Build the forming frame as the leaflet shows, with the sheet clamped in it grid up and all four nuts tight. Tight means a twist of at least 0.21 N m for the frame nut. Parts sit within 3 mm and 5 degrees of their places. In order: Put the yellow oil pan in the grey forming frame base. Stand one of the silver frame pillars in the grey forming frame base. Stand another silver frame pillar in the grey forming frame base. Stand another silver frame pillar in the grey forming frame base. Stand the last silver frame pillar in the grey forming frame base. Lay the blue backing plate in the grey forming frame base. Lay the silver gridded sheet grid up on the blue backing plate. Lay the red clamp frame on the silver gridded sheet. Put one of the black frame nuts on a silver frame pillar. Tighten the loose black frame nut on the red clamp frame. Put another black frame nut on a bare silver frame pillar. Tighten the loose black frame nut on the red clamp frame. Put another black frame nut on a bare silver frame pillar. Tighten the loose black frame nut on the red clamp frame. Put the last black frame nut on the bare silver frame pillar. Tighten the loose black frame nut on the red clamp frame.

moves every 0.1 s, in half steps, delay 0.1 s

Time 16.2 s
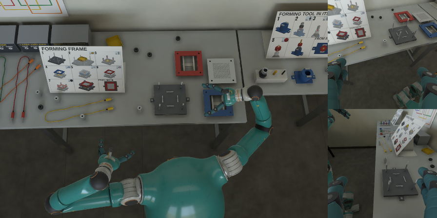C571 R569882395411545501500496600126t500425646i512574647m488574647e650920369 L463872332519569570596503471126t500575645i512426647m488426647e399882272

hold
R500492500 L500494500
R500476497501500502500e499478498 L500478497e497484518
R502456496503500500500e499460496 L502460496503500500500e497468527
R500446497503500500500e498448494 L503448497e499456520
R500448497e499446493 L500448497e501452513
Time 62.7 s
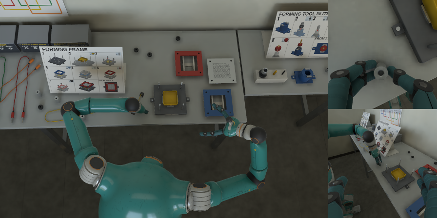C571 R569867364421545542546496589126t500425646i512574647m488574647e627903300 L485938402512596525590501456017t500516646i512482646m488483647e404886380

Lt500501500i500504501m500499500
Lt500498499i500499500m500502499
L500502500t500492498i500502499m500506499
Lt500489496i500506497m500509497
Lt500492497i500505498m500507498
Lt500492497i500506498m500507498
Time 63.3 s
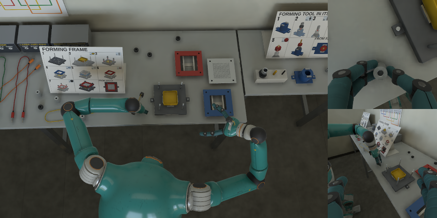C571 R569867364421545542546496589126t500425646i512574647m488574647e627903300 L485938402512596525590501456013t500514645i512484646m488484647e404886380

Lt500491497i500506498m500508498
hold
Lm500508497
Lt500491496i500507498m500509497
hold
L500492500t500490496
L500474500
L505452506
L516438518500502500500i500508497
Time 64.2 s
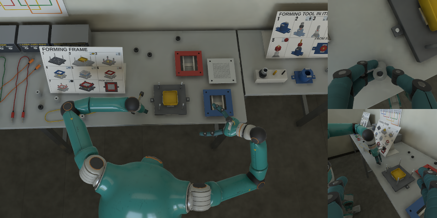C571 R569867364421545542546496589126t500425646i512574647m488574647e627903300 L485934402511596525590501456012t500514645i512484646m488484647e405885380

L529434533500504500500t500488495i500509497m500510496
L541436547
L549438556500504500500
L552440560
L554448562500504500500
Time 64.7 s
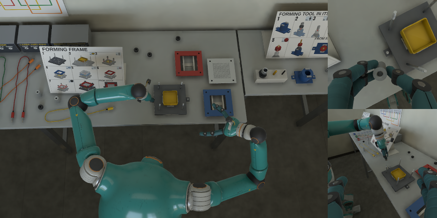C571 R569867364421545542546496589126t500425646i512574647m488574647e627903300 L495917414512596525588501453012t500514645i512485646m488485646e415877385

L558460566502504499500
L558470566502504499500
L554476562502504499500
L541488547
L524504527502502499500
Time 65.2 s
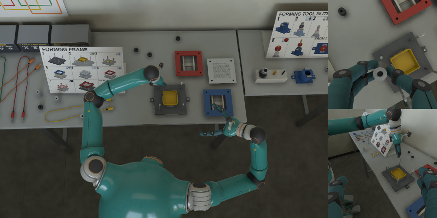C571 R569867364421545542546496589126t500425646i512574647m488574647e627903300 L509907431514596524587500450012t500514645i512485646m488485646e434871389

L508510512
hold
hold
hold
L501506502497500503500
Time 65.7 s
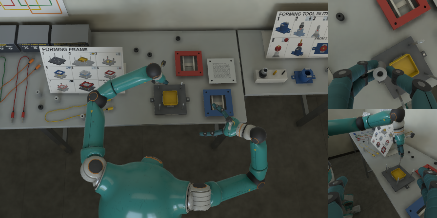C571 R569867364421545542546496589126t500425646i512574647m488574647e627903300 L511909433514596524586500450012t500514645i512485646m488485646e438871389

L501510504492498507500
L503514503494498505500
L503514500497500503500
L500514500
L499510498
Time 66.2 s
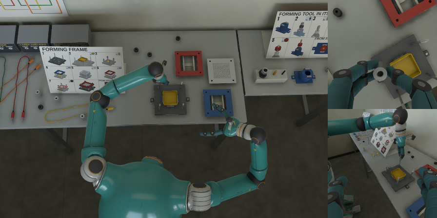C571 R569867364421545542546496589126t500425646i512574647m488574647e627903300 L512912434511597520587501450012t500514645i512485646m488485646e441871389

hold
hold
L498510501
hold
L497508500
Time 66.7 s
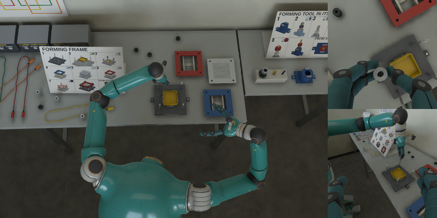C571 R569867363421545542546496589126t500425646i512574647m488574647e627903300 L512912434511597521587501450012t500514645i512485646m488485646e441871389

L499502498
L500498500
L500492500
L502488499
L502490499
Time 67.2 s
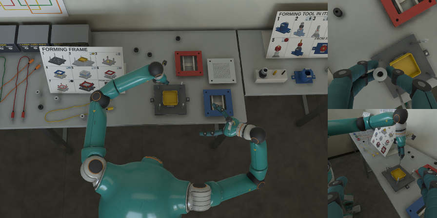C571 R569867364421545542546496589126t500425646i512574647m488574647e627903300 L512911434510597520587501450012t500514645i512485646m488485646e441871389

hold
L500498500
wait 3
L498504501498500501500
L496508501497500503500
L497510500
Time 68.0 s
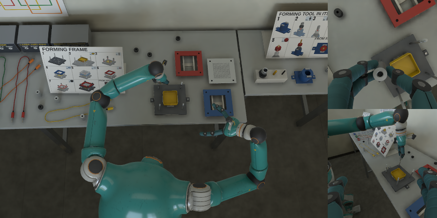C571 R569867364421545542546496589126t500425646i512574647m488574647e627903300 L511911434510598520587501450012t500514645i512485646m488485646e442870389

L500510500
L500510500
L500508500
hold
hold
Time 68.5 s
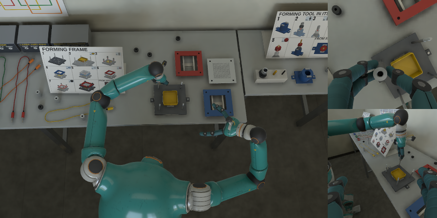C571 R569867364421545542546496589126t500425646i512574647m488574647e627903300 L511913434509598519587501450012t500514645i512485646m488485646e442871389

hold
L500518500
L500540500
L500558500
L501564502
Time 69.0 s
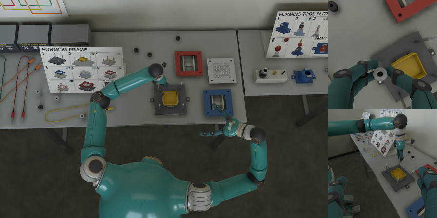C571 R569867364421545542546496589126t500425646i512574647m488574647e627903300 L511919434509598519587502450012t500514645i512485646m488485646e441874389

L500562500
L500552500
L500536500
L500522500
hold
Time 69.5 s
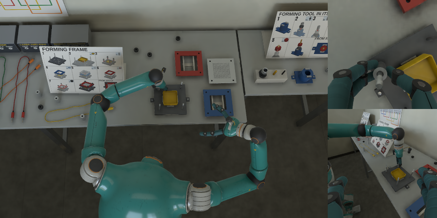C571 R569867364421545542546496589126t500425646i512574647m488574647e627903300 L511933434509598519587502450012t500514645i512485646m488485646e440881388

hold
hold
L501500502t500494498i500504499m500505499
Lt500501500i500501500m500501500
Lt500502500i500498500m500499500
Lt500503500i500497500m500497500
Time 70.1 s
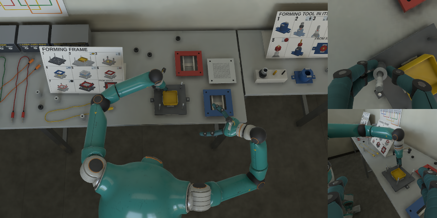C571 R569867364421545542546496589126t500425646i512574647m488574647e627903300 L511933434509598519587502450014t500515646i512484647m488484647e440882388

Lt500503500i500496500m500496500
Lt500509500i500492500m500492500
Lt500514500i500488500m500485499
Lm500490500
Li500494500m500495500
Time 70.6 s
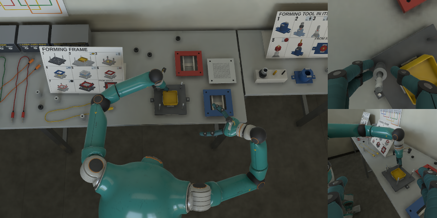C571 R569867364421545542546496589126t500425646i512574647m488574647e627903300 L511933434509598519587502450036t500526646i512474647m488472646e440882388

hold
L499488498
L499464498
L497434500
L495410497500496500500
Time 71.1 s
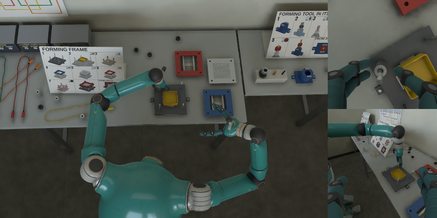C571 R569867364421545542546496589126t500425646i512574647m488574647e627903300 L511928434509598519587502450043t500531645i512470647m488470647e440880388

L474416488498484501500
L445444476497468503500
L421472470497456503500
L413488467496452501500
L415496466494450502500
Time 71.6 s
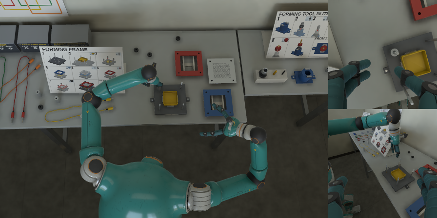C571 R569867364421545542546496589126t500425646i512574647m488574647e627903300 L498912428504598520597501474043t500531645i512470647m488470647e432871388

L415498466494450502500
L415500466496450501500e428482481
L415502466497450503500e428480478
L415502466497450503500e432476474
L413506464497450503500e430474468
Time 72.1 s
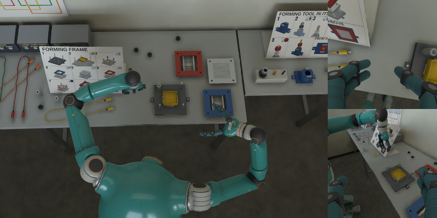C571 R569867364421545542546496589126t500425646i512574647m488574647e627903300 L474912418494599516598502521044t500531645i512470647m488470647e411869384

L415504466498450504500e433476465
L416510464498450504500
L416510464500452503500
L415510466503452503500
L416514467502450506500
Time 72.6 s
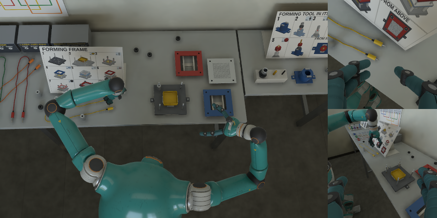C571 R569867364421545542546496589126t500425646i512574647m488574647e627903300 L450914408486598512577503564044t500531645i512470647m488470647e393864374

L416516467502450506500
L415518466504450505500
L415520466505450506500
L416520464505452506500
L416520464505452506500
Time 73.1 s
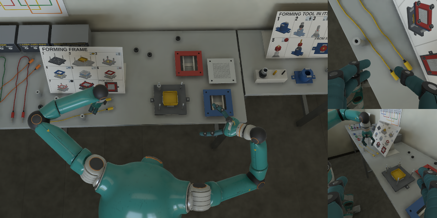C571 R569867364421545542546496589126t500425646i512574647m488574647e627903300 L427919398477597507539502592044t500531645i512470647m488470647e377860359

L420518469504454505500
L427520471504456505500
L445522476503466503500
L472526490500484503500
L493522498
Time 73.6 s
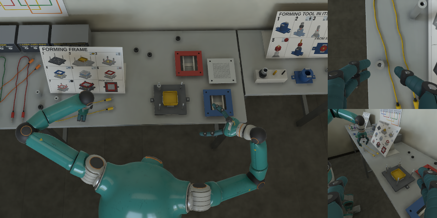C571 R569867363421545542546496589126t500425646i512574647m488574647e627903300 L408924390472596501502499600044t500531645i512470647m488470647e369854343

L500512500
hold
hold
L501512502502500499500
L503526500
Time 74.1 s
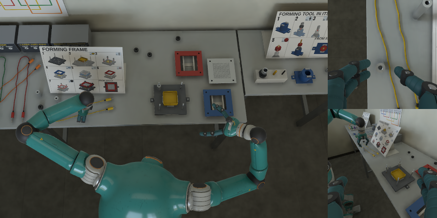C571 R569867364421545542546496589126t500425646i512574647m488574647e627903300 L408927390471596501502500600044t500531645i512470647m488470647e368855344

L502536499
L500538497
L500534497
L502528499
L502516499
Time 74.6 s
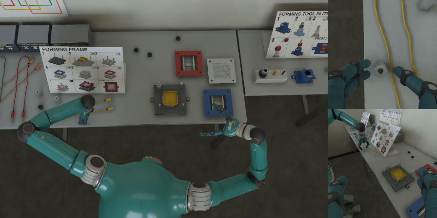C571 R569867364421545542546496589126t500425646i512574647m488574647e627903300 L408936390472596501502499600044t500531645i512470647m488470647e369858345

hold
hold
hold
Lt500495500i500505500m500505500
hold
Lt500495500i500505500m500505500
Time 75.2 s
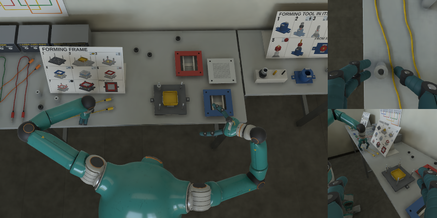C571 R569867364421545542546496589126t500425646i512574647m488574647e627903300 L408937390472596501502499600039t500529645i512472647m488472647e369859346

Lt500495500i500505500m500505500
Lt500495500i500505500m500505500
Lt500495500i500505500m500505500
Lt500495500i500505500m500505500
Lt500495500i500505500m500505500
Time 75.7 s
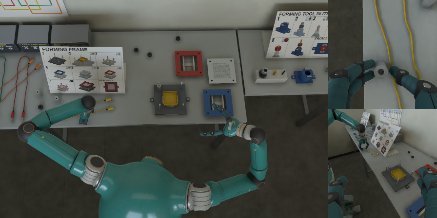C571 R569867364421545542546496589126t500425646i512574647m488574647e627903300 L408937390472596501502499600024t500521645i512480647m488479647e369858346

Lt500495500i500505500m500505500
Lt500495500i500505500m500505500
Lt500495500i500505500m500505500
Lt500500499i500500499m500505500
Lt500497499i500503499m500502499
L498502501t500491496i500507497m500506497
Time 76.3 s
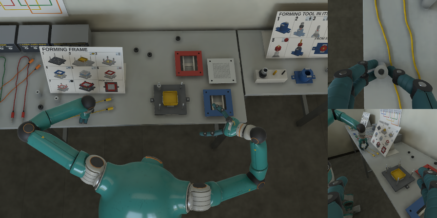C571 R569867364421545542546496589126t500425646i512574647m488574647e627903300 L408937390472596501502499600015t500516646i512484647m488486647e369858346

Lt500487495i500509497m500507496
Lt500491496i500507497m500506497
Li500507498m500506498
hold
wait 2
L500480500
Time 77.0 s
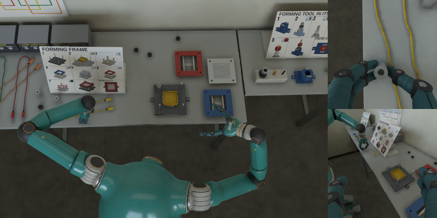C571 R569867364421545542546496589126t500425646i512574647m488574647e627903300 L408937390471596501502499600012t500515645i512485647m488486646e369859346

L504460502502502499500
L522452507500512497500
L544452514497522497500t500491497i500508497m500507498
L564462522497530497500t500490496i500509496m500508497
L572474525497534497500t500489496i500510496m500509497
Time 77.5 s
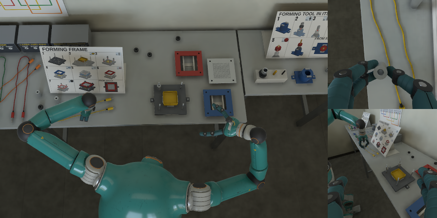C571 R569867363421545542546496589126t500425646i512574647m488574647e627903300 L413928391473596503511499599012t500514645i512485647m488486646e370857347

L576478524497536497500t500488495i500511496
L576478524496538495500e540516555
L578480525496538495500
L578480525499538496500
L576480524499538496500
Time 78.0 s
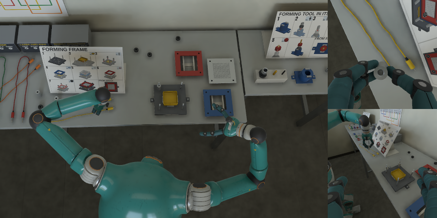C571 R569867364421545542546496589126t500425646i512574647m488574647e627903300 L434922399479597508544502590012t500514645i512485646m488486646e379863362

L576478524498536494500
L576480524496536495500
L578480525497538497500
L576482527500538497500
L578482525502536496500
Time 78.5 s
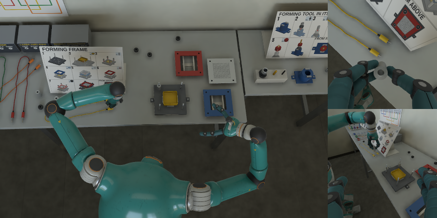C571 R569867364421545542546496589126t500425646i512574647m488574647e627903300 L455916406486598512572502569012t500514645i512485646m488486646e394867375

L576484524500536497500
L576484524500538497500
L578486525500538497500
L578486525503536497500
L576488524503536497500
